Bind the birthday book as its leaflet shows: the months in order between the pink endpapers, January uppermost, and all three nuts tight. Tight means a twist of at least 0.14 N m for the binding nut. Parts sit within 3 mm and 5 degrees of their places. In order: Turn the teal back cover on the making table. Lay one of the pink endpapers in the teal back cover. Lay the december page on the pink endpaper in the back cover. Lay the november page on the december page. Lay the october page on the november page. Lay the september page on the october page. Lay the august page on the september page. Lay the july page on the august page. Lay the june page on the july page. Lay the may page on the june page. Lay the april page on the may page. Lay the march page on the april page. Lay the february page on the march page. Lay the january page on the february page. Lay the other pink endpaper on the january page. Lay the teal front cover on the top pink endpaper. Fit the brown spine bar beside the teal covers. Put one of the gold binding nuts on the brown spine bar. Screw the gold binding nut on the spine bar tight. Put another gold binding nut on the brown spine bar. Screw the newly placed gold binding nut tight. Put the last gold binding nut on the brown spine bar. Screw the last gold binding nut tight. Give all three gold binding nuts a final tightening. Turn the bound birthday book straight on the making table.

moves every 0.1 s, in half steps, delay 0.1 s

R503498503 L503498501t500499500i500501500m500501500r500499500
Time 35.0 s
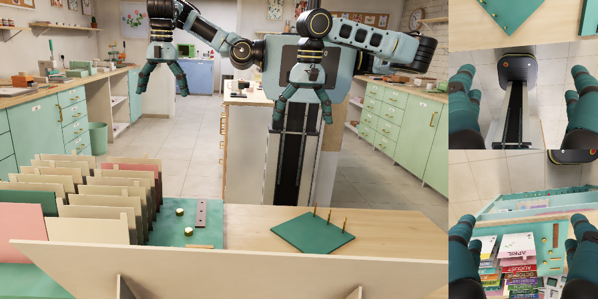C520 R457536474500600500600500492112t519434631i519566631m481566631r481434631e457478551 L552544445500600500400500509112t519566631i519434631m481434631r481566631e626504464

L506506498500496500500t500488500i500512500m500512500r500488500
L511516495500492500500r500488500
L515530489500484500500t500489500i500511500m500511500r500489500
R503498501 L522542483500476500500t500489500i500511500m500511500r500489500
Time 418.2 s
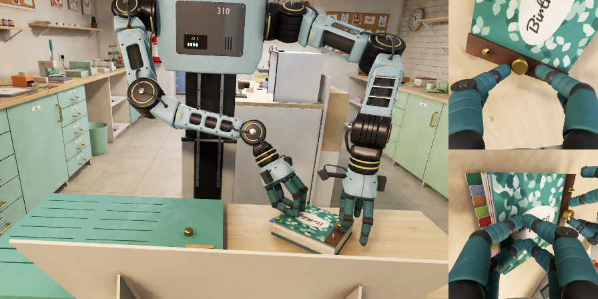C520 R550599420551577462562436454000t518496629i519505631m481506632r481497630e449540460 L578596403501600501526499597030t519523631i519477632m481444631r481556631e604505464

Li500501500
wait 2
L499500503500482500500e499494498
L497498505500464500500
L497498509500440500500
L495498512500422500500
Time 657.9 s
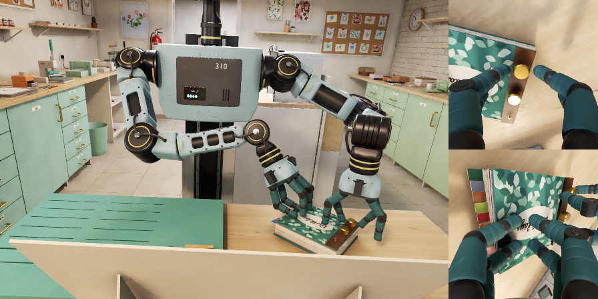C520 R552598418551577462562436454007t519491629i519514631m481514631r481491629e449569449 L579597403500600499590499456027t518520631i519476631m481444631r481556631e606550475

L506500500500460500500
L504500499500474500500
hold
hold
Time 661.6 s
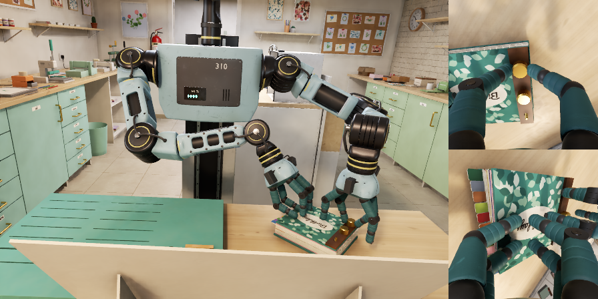C520 R552598418551577462562436454007t519491629i519514631m481514631r481491629e449569449 L578597404499600499567500426014t520511630i519481634m481444631r481556631e607549474

hold
L495500504500518500500
L492500507500534500500
L490500509500548500500
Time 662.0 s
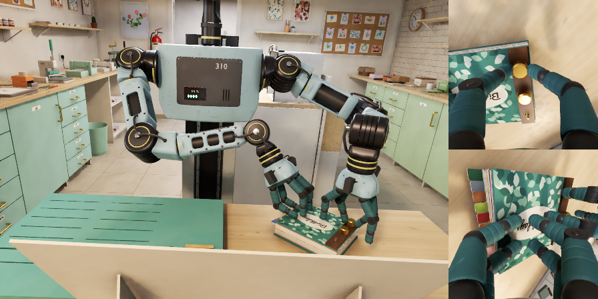C520 R552598418551577462562436454007t519491629i519514631m481514631r481491629e449569449 L578597404499600499564500423014t520511630i519481634m481444631r481556631e607549474

L490500509500550500500
L492498509500538500500
hold
hold
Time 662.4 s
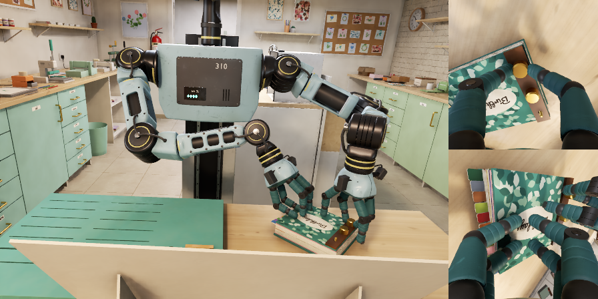C520 R552598418551577462562436454007t519491629i519514631m481514631r481491629e449569449 L577597405499600500544500410014t520511630i519481634m481444631r481556631e607548475

hold
hold
Lt500507500i500496500
Lt500512500i500494500
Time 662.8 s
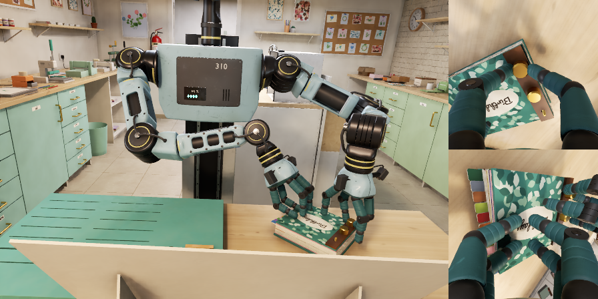C520 R552598418551577462562436454007t519491629i519514631m481514631r481491629e449569449 L576597405499600500539500408014t520512630i519481634m481444631r481556631e607548475

Lt500512499i500491500
Lt500508500i500494500
L500500500t499499500i500499498
Lt499496501i500502498
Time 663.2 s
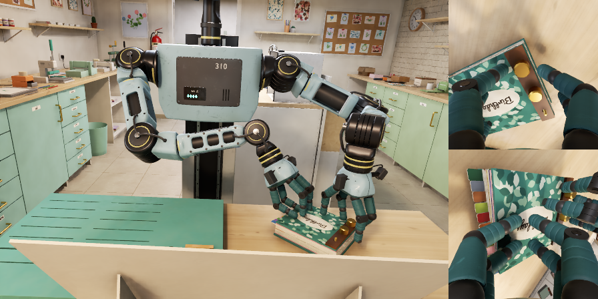C520 R552598418551577462562436454007t519491629i519514631m481514631r481491629e449569449 L576597405499600500539500408034t520524630i519474634m481444631r481556631e607548475

hold
Li500501499
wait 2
L500500500499488498500
L499500498499474498500
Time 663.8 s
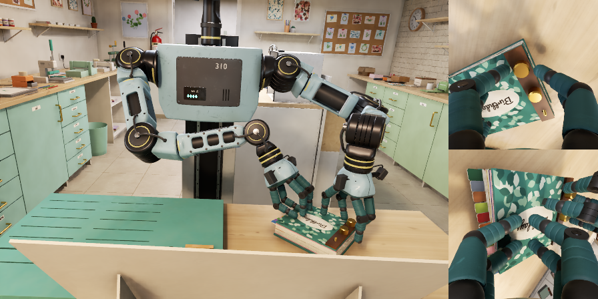C520 R552598418551577462562436454007t519491629i519514631m481514631r481491629e449569449 L576597405499600500539500408028t519520631i519476632m481444631r481556631e607548475

L501500497500460500500
L503498495500450500500
L507498496500444500500
L507500496500438500500e494512500
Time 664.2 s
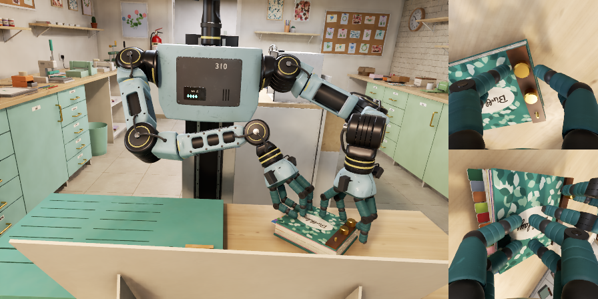C520 R552598418551577462562436454007t519491629i519514631m481514631r481491629e449569449 L577597405499600499556500417028t519520631i519476632m481444631r481556631e607548475

L509500495500436500500
L507500496500436500500
L507498496500440500500
L506498498500446500500
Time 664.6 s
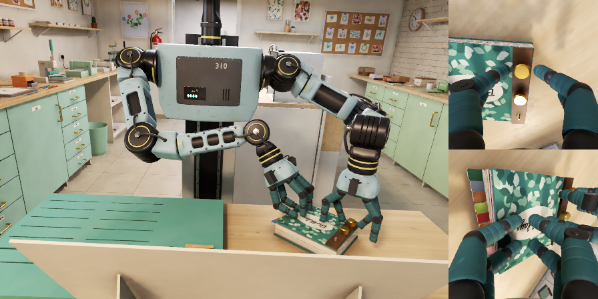C520 R552598418551577462562436454007t519491629i519514631m481514631r481491629e449569450 L578597404500600499581500442028t519520631i519476632m481444631r481556631e606550475

L506498498499454498500
L504500501499462498500
L503500501500476500500
L503500501500488500500
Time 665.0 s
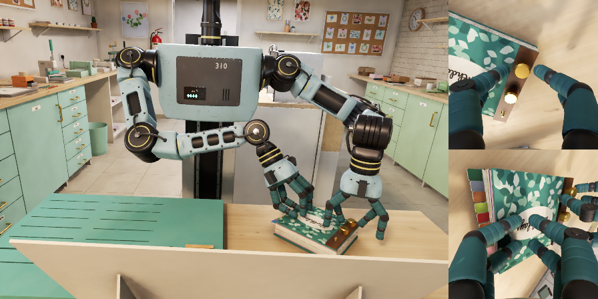C520 R552598418551577462562436454007t519491629i519514631m481514631r481491629e449569450 L579597403500600499595500467028t519520631i519476632m481444631r481556631e606551475

L500498500
hold
hold
hold
Lt500491500i500506501
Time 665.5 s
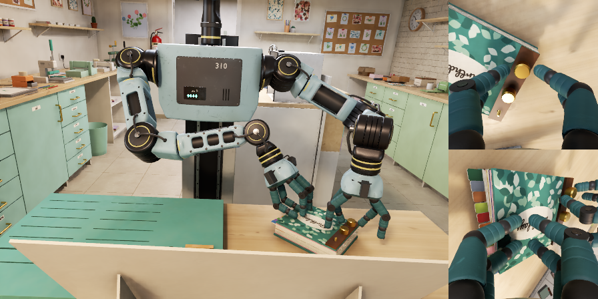C520 R552598418551577462562436454007t519491629i519514631m481514631r481491629e449569450 L580597403500600499596500472028t519520631i519476632m481444631r481556631e606551475

hold
Li500507500
Lt499494500i500508499
Lt499492499i500508499
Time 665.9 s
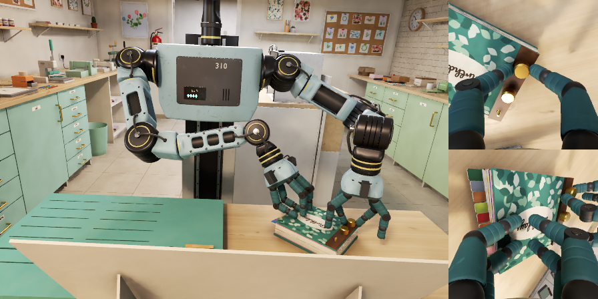C520 R552598418551577462562436454007t519491629i519514631m481514631r481491629e449569450 L580597403500600499596500472017t519514631i519481632m481444631r481556631e606551475

Lt499490499i500508500
Lt499488497
Lt500487495i500510498
Lt501486493i500510498
Lt501488493
hold
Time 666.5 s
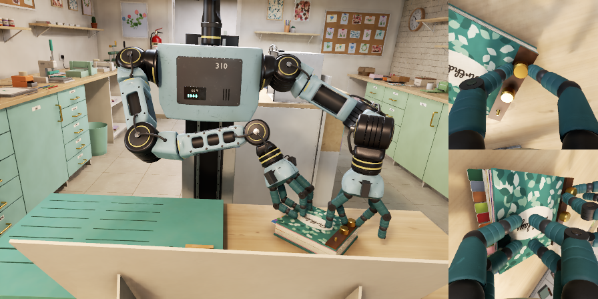C520 R552598418551577462562436454007t519491629i519514631m481514631r481491629e449569449 L580597403500600499596500472014t519512632i519482634m481444631r481556631e606551474

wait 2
L494500502500514500500
L492500502500530500500
L490500503500542500500
L489500505499546498500
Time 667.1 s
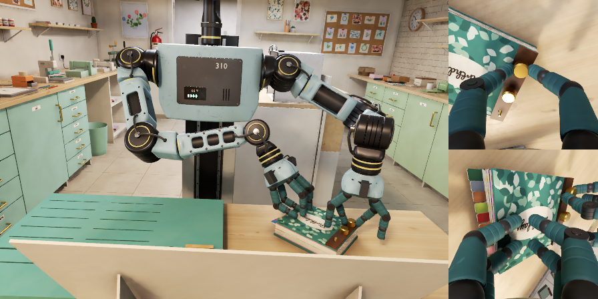C520 R552598418551577462562436454007t519491629i519514631m481514631r481491629e449569449 L580597403500600499594500466014t519512631i519482634m481444631r481556631e606551474

L491500505499534498500
hold
hold
hold
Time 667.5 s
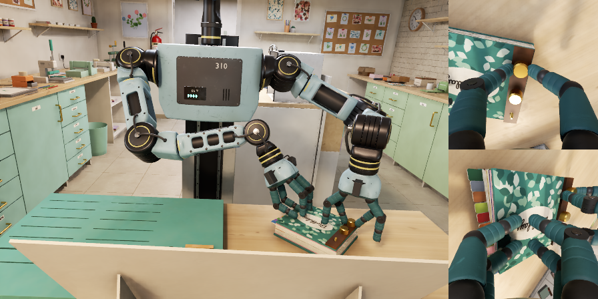C520 R552598418551577462562436454007t519491629i519514631m481514631r481491629e449569450 L579597403500600499586500448014t519512631i519482634m481444631r481556631e606550474

L497500503
hold
L495500504500508500500
L493500504500522500500
L491500505500536500500
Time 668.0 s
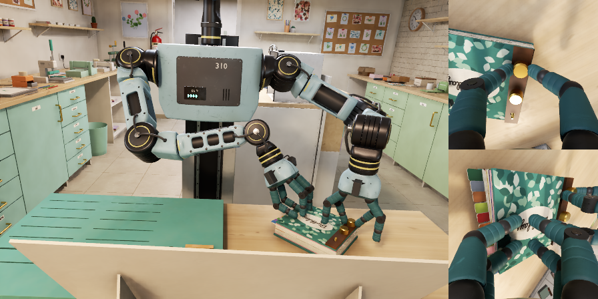C520 R552598418551577462562436454007t519491629i519514631m481514631r481491629e449569450 L579597403500600499584500446014t519512631i519482634m481444631r481556631e606550474

L492500507500546500500
L492500507500540500500
L494500506500526500500
hold
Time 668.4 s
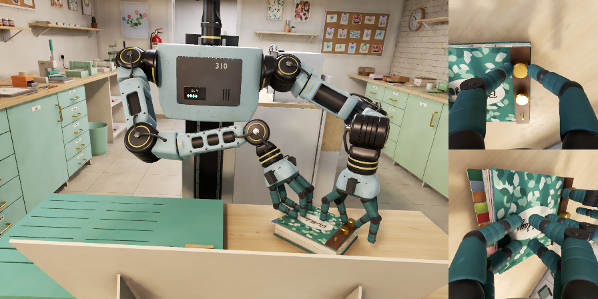C520 R552598418551577462562436454007t519491629i519514631m481514631r481491629e449569450 L578597404500600500571500429014t519511631i519482634m481444631r481556631e606549474

hold
hold
hold
L495500504500516500500
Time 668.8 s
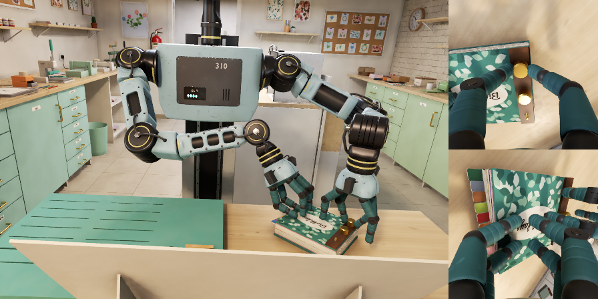C520 R552598418551577462562436454007t519491629i519514631m481514631r481491629e449569450 L578597404499600500567500426014t519512631i519482634m481444631r481556631e606549474

L494500506498530501500
L492500507498542501500
L492500509500544500500
L494500506499534498500
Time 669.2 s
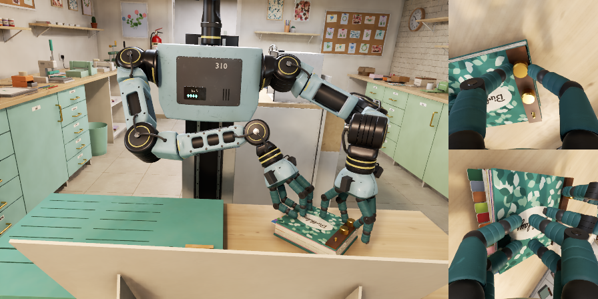C520 R552598418551577462562436454007t519491629i519514631m481514631r481491629e449569450 L577597404499600499554500416014t519511631i519482634m481444631r481556631e607549475

hold
hold
L499500503500502500500
hold
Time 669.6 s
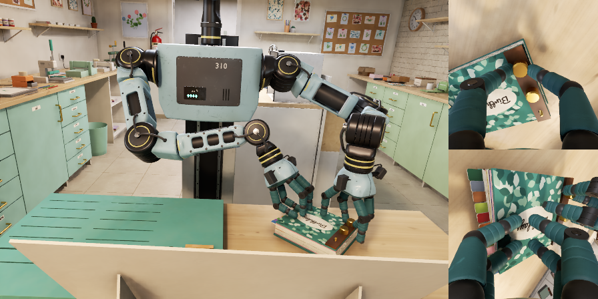C520 R552598418551577462562436454007t519491629i519514631m481514631r481491629e449569450 L576597405500600499544500410014t519511631i519482634m481444631r481556631e607548475

hold
Lt500512499i500495500
Lt500510498i500492500
L499500503t500509498i500491500
Lt500506500
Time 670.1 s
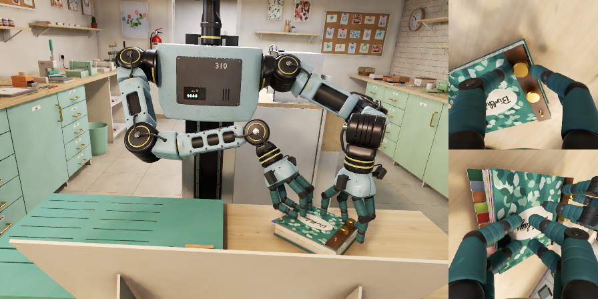C520 R552598418551577462562436454007t519491629i519514631m481514631r481491629e449569450 L576597405499600500544500410024t519518630i519479634m481444631r481556631e607548475

Lt500501501i500500498
Lt500498502
hold
Li500501498
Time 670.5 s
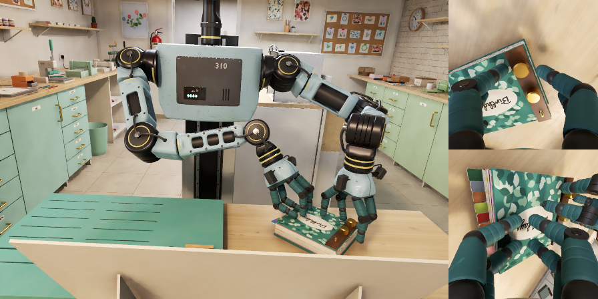C520 R552598418551577462562436454007t519491629i519514631m481514631r481491629e449569450 L576597405499600499544500410031t519522630i519475633m481444631r481556631e607548475

hold
hold
L500498500500488500500
L501498497500476500500
L503498497500462500500
